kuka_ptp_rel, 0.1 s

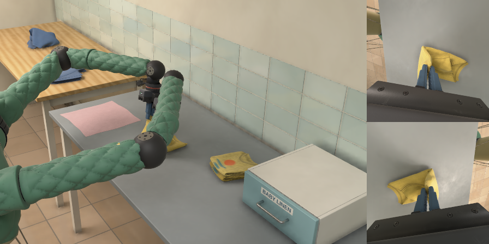R joints 100 5 -89 75 112 -97 -36, 771 210 141, -25 3 -97, -93 -29 23, 7. L joints 112 55 -104 101 117 -92 -26, 740 306 141, -19 -17 -97, 93 29 -23, 6. Torso joints 463. Base. Camera 364 -1455 1020, 26 85 -45, 96 -29 1

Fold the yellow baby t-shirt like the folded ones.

R: PTP_REL {A1 -0.40, A2 -1.09, A3 0.05, A4 -2.66, A5 0.14, A6 -1.02, A7 -1.32}
R: GRIP(6.4)
L: PTP_REL {A1 -0.66, A2 -0.63, A3 0.17, A4 -1.90, A5 0.47, A6 -0.63, A7 -1.10}
L: GRIP(7.4)
